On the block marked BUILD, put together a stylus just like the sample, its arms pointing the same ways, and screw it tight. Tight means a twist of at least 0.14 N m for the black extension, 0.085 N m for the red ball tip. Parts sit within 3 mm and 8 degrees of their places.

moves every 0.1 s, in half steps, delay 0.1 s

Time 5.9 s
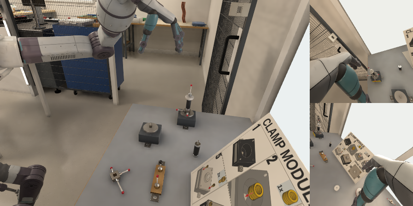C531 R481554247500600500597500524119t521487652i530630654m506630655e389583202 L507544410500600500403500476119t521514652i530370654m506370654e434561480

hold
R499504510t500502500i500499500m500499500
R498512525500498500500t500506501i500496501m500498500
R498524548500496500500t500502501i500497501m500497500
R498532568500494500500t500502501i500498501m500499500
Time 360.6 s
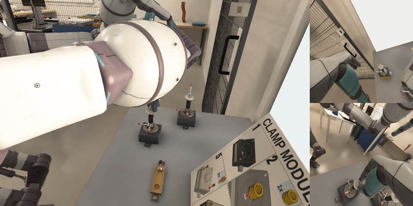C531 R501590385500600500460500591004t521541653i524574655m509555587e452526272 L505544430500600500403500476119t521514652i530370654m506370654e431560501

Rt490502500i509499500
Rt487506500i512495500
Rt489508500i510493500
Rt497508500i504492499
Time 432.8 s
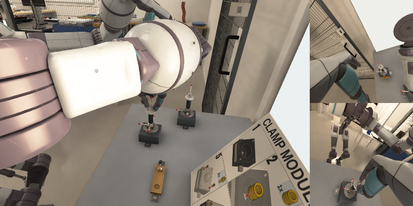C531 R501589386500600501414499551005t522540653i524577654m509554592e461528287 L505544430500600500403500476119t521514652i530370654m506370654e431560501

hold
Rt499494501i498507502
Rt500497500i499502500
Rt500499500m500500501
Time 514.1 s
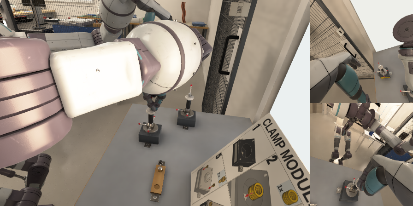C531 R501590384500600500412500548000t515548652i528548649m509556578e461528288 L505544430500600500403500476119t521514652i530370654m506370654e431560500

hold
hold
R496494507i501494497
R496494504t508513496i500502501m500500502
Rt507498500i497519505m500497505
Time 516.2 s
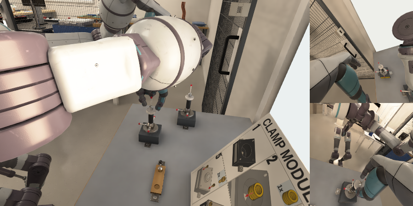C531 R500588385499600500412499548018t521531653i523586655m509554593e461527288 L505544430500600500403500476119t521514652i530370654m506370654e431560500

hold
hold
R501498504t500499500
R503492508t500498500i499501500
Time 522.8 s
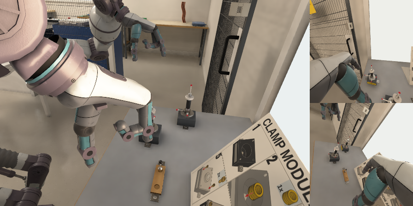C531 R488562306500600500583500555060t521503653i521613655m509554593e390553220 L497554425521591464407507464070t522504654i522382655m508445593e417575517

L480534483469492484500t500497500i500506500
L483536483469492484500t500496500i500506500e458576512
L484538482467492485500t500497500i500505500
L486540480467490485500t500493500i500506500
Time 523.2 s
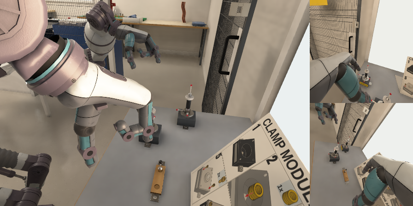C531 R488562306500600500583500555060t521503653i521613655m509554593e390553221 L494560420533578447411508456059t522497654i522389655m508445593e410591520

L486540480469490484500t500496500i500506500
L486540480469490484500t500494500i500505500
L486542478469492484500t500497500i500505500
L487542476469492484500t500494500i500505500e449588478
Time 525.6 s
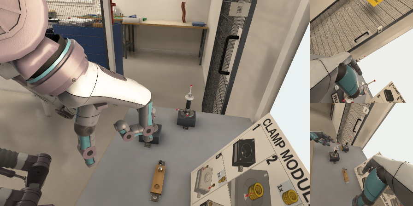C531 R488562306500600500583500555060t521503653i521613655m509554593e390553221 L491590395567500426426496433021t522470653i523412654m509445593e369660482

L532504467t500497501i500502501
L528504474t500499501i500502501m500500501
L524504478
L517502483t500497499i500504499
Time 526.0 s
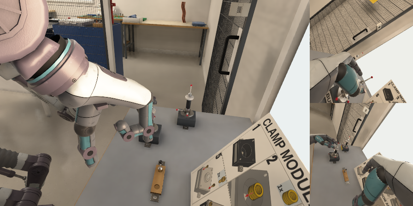C531 R488562306500600500583500555060t521503653i521613655m509554593e390553221 L497591389567500426426496433016t522467654i523415655m509445593e375660476

L512502484t500492498i501507498m500500497
Lt500499500i500502500m499500500
Lm500500501
hold
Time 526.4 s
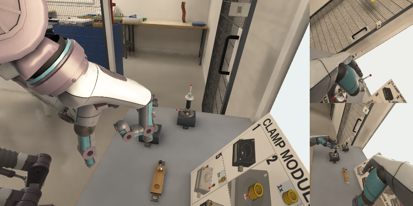C531 R488562306500600500583500555060t521503653i521613655m509554593e390553220 L499591387567500426426496433008t522462652i523421654m508446591e377660472

Lt500502500
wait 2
Li500501500
Lt500496500i501504500
Lt500496499i500505499m500500499
Lt501487497i502513496m500500496
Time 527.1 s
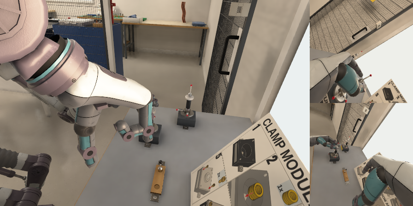C531 R488562306500600500583500555060t521503653i521613655m509554593e390553221 L499591387567500426426496433010t522463653i523421655m509446593e377660472

Lt500499500i500501500m499500500
Lt500498500i500503500m499500500
Lt501492498i501508498m500500497
Lt501487496i502513496
Lt499503501i499494501m500500502
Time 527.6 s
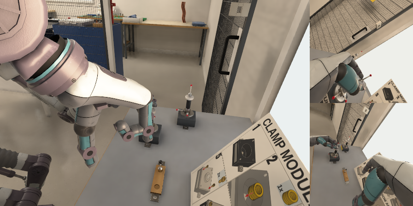C531 R488562306500600500583500555060t521503653i521613655m509554593e390553221 L499591387567500426426496433001t522458652i524428654m508445591e377660472

Lt499505502i499492502m500500503
L500502500t499505502i498491502
Li500496501m500500501
L500502500t500499500i500501500
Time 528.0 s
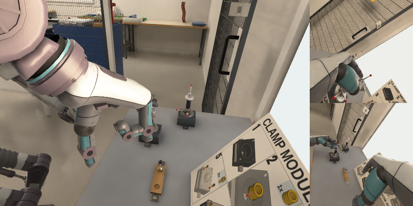C531 R488562306500600500583500555060t521503653i521613655m509554593e390553221 L499591387567500426426496433008t521462654i523422655m508445592e377660472

L500502500
hold
L500502500
L500502500
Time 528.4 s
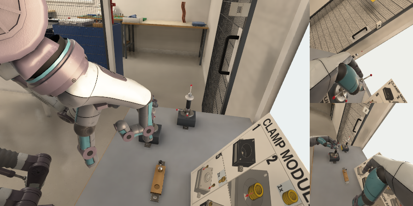C531 R488562306500600500583500555060t521503653i521613655m509554593e390553221 L499592387567500426426496433007t521461654i523423655m508446592e377660472

L501504499
hold
hold
L500502500
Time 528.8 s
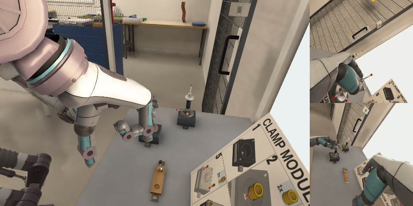C531 R488562306500600500583500555060t521503653i521613655m509554593e390553221 L499592387567500426426496433007t521461654i523423655m508446592e377660472

Le502496507
hold
L500502500
hold
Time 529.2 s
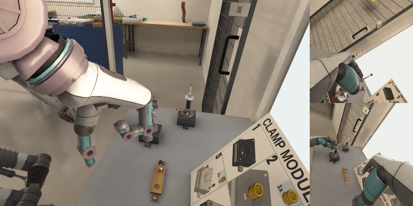C531 R488562306500600500583500555060t521503653i521613655m509554593e390553221 L499593387567500426426496433007t521461654i523423655m508446592e377660473

L500502500
L499502501
Lt499501499
L500500500
hold
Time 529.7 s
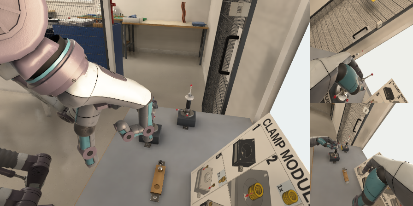C531 R488562306500600500583500555060t521503653i521613655m509554593e390553220 L499593387567500426426496433007t522461653i523423655m508446592e376660473

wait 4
Lt498500501
L500498500i500502500
Lt499497500i501506500
Lt500495500
Lt500494500i501506500
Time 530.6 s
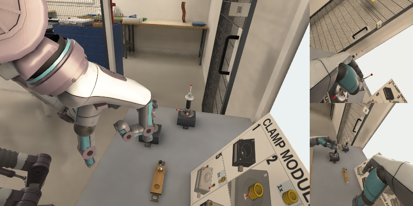C531 R488562306500600500583500555060t521503653i521613655m509554593e390553221 L499593387567500426426496433006t521461653i524425655m508446592e377660473

Lt500495500i500501500
Lt500497498i501505498
Lt500493497i501509497m500500496
Lt500494498i501508498
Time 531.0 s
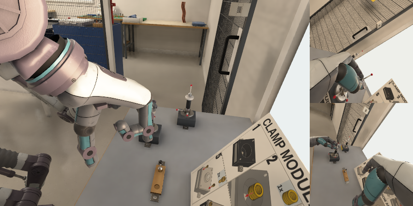C531 R488562306500600500583500555060t521503653i521613655m509554593e390553221 L499593387567500426426496433002t522458654i524427655m508446592e377660473

Lt500496499i501506498m500500496
Lm500500496
Lm500500496
Lt500495499m500500496
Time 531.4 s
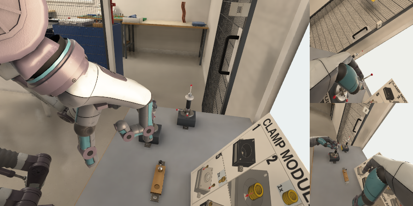C531 R488562306500600500583500555060t521503653i521613655m509554593e390553221 L499593387567500426426496433001t522458653i524428655m508445587e377660473

Lm500500496
hold
hold
hold
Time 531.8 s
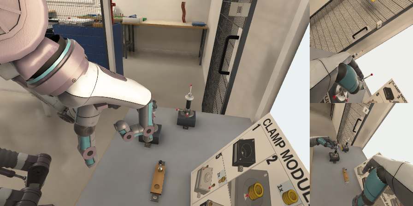C531 R488562306500600500583500555060t521503653i521613655m509554593e390553221 L499593387567500426426496433001t522458653i524428655m508445582e377660473

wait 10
L499500501500502500500t501494498i501507498
Lt501490497i502511497
L499500501500504500500t501488496i502512496m500499498
L499500501500506500500t501485495i502515495
L500498503500510500500t501483494i502518493m500499498
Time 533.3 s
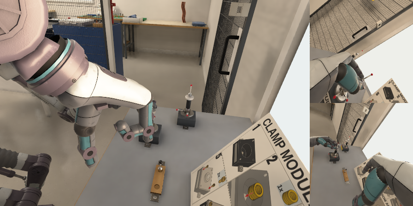C531 R488562306500600500583500555060t521503653i521613655m509554593e390553220 L499593387566500425425495434000t522458653i525429655m508445582e377660474

L499498504500514500500t501481493i503521492
L500498506500512500500t502478492i504523490m500500499
L500498503500510500500t503476491i505526489
L500498503500508500500t503475490i505527488
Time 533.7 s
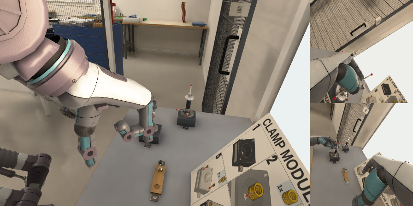C531 R488562306500600500583500555060t521503653i521613655m509554593e390553220 L499593387560500420420495440000t522457652i524429655m508444580e378657480

L499498504500508500500t503474490i505526489
L499498504500508500500
L500498503500508500500
L500500503500512500500
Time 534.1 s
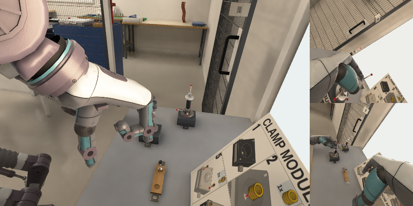C531 R488562306500600500583500555060t521503653i521613655m509554593e390553220 L499593387556500417417495444000t521457652i524429655m508444579e379654484

L500500503500516500500
L501500504501520499500e512458562
L500500500500500500500
hold
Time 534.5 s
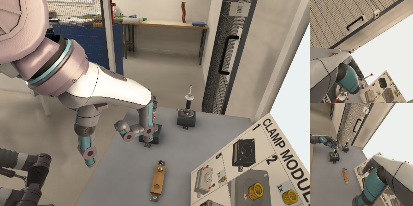C531 R488562306500600500583500555060t521503653i521613655m509554593e390553221 L500593387548500412412495452000t521456653i524430655m508444579e381649492

hold
hold
hold
hold
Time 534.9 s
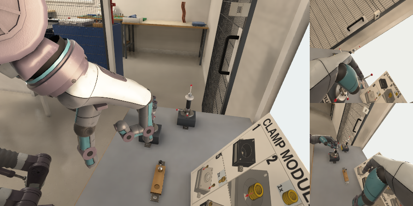C531 R488562306500600500583500555060t521503653i521613655m509554593e390553221 L500593387551500414414495449000t521457653i524430655m508444579e380651489

hold
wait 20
L500500500500502500500
L500500500500504500500
L500500500500508500500
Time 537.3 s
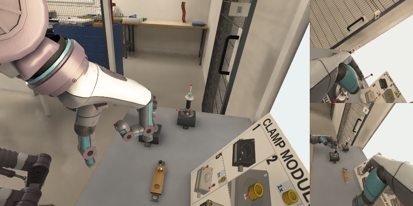C531 R488562306500600500583500555060t521503653i521613655m509554593e390553221 L500593387550500414414494450000t521457653i524430655m508444579e380651490

L500500500500510500500
L500500500501510499500
L500500500501510499500
L501500499500510500500t505474490m500500499
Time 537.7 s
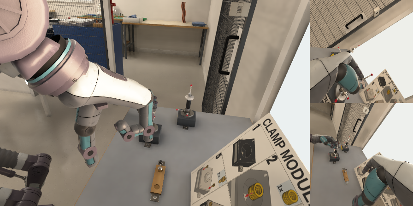C531 R488562306500600500583500555060t521503653i521613655m509554593e390553221 L500593387545500411411495455000t521457653i524430655m508444579e381648494

L500500500500510500500
L500500500
L500498500500506500500
hold
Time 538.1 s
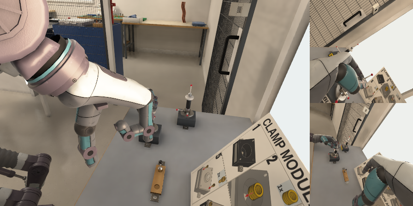C531 R488562306500600500583500555060t521503653i521613655m509554593e390553221 L500593387541500409409495460000t522457653i525430655m508444578e382645498

L499498499500504500500
L499500499501504499500t503476491i504523490
L499500499501506499500t503475491i504524490
Lt504474490i505525489
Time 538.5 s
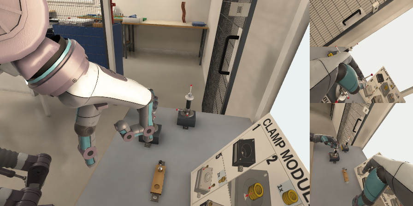C531 R488562306500600500583500555060t521503653i521613655m509554593e390553221 L500593387538500408408495462000t522457653i524430655m508444578e383643500

L499500499500504500500
L499500499500504500500
L499500499500506500500
hold
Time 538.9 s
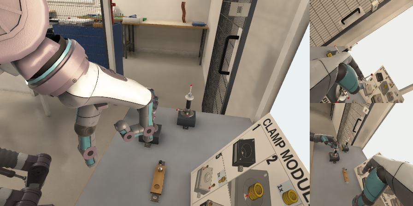C531 R488562306500600500583500555060t521503653i521613655m509554593e390553221 L500593387536500407407495464000t522457653i524430655m508444578e383641502

L499500499500504500500
L499500499500504500500
L499500499500506500500
L499500499500506500500
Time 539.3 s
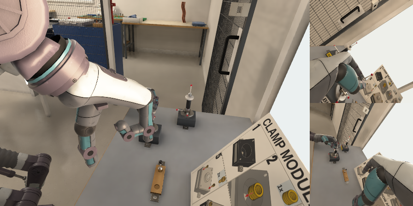C531 R488562306500600500583500555060t521503653i521613655m509554593e390553221 L500593387534500406406495466000t522457653i524430655m508444578e384639504

L500498500
L499498501500504500500
L500498500500508500500
L500500500500510500500
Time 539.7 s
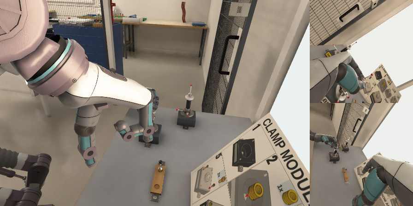C531 R488562306500600500583500555060t521503653i521613655m509554593e390553220 L500593387531500405405495469000t522457653i524430654m508444578e385637506

L499500501500508500500
L500500503500506500500
hold
hold
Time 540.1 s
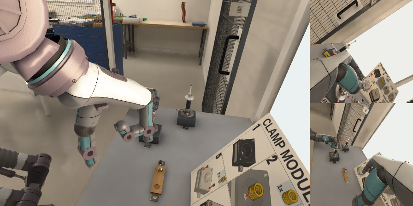C531 R488562306500600500583500555060t521503653i521613655m509554593e390553220 L500593386526500403404495474000t522456653i524430655m508444578e387633509

hold
hold
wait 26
L497498503501502499500
L499498504
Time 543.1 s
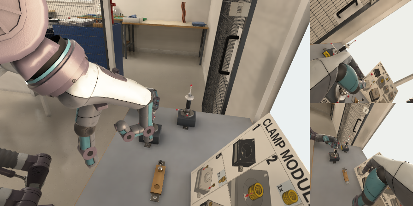C531 R488562306500600500583500555060t521503653i521613655m509554593e390553221 L500593386525500403403494475000t522456653i525430655m508444578e387632510

L499498504500504500500
hold
L499498504500504500500
hold
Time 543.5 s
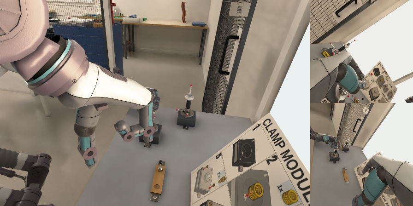C531 R488562306500600500583500555060t521503653i521613655m509554593e390553220 L500593386523500403403494477000t522456652i525430655m508444578e388630511

L500498503500504500500
hold
L499498504
L499498504501502499500
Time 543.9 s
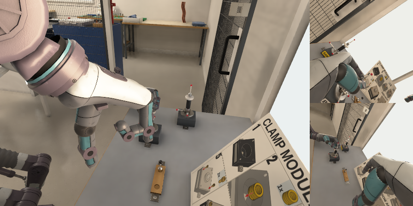C531 R488562306500600500583500555060t521503653i521613655m509554593e390553221 L500593386521500402402494479000t522456652i525430655m508444578e389628513

hold
L499498504500504500500
L500500506500504500500
L500498506500504500500
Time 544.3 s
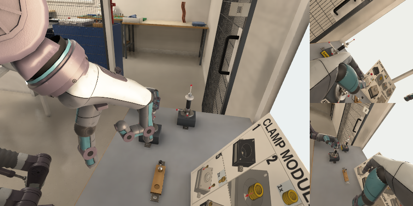C531 R488562306500600500583500555060t521503653i521613655m509554593e390553221 L500593386520500402402494480000t522456652i525430655m508444578e389626514

L499500501500498500500
hold
hold
L499498501
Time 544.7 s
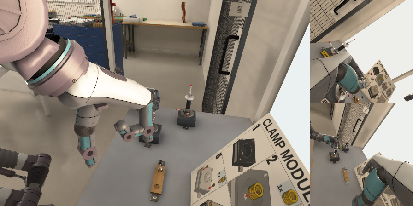C531 R488562306500600500583500555060t521503653i521613655m509554593e390553221 L500593386520500402402494480000t522456652i525430655m508444578e389627514

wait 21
L500498503
L500498503500502500500
hold
L500498503500502500500
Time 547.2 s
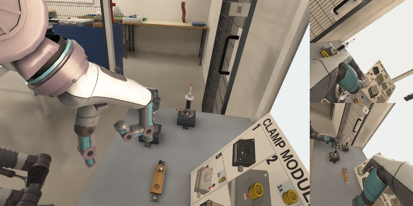C531 R488562306500600500583500555060t521503653i521613655m509554593e390553221 L500593386520500402402494480000t522456652i525430655m508444578e389626514

L500498503500504500500
hold
L501498504500506500500
L501498504500506500500
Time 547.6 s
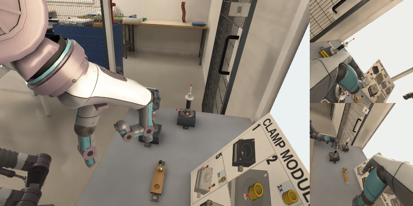C531 R488562306500600500583500555060t521503653i521613655m509554593e390553220 L500593386518500402402494482000t522456652i525430655m508444578e390624515

L501498504501506499500
L500500503501506499500
hold
hold
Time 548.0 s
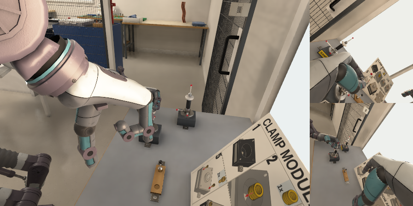C531 R488562306500600500583500555060t521503653i521613655m509554593e390553220 L500593386513501401401495487000t522456652i525430654m508444578e392619518

L500500503500502500500
hold
L500500503500502500500t503476491i505526489
L500500503500504500500
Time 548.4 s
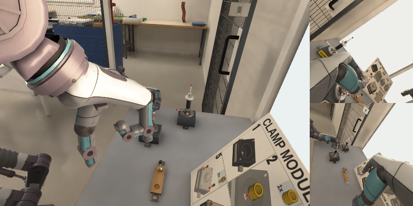C531 R488562306500600500583500555060t521503653i521613655m509554593e390553221 L500593386512501401401494488000t522456652i525430654m508444578e393617519

hold
L500500503500504500500
L500500503500504500500
L500500506500504500500
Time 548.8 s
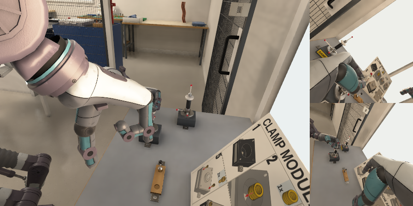C531 R488562306500600500583500555060t521503653i521613655m509554593e390553220 L500593386510500400401494490000t522455652i524430655m508444578e394614520

L500500506
L500500506500502500500
hold
L502500507500502500500
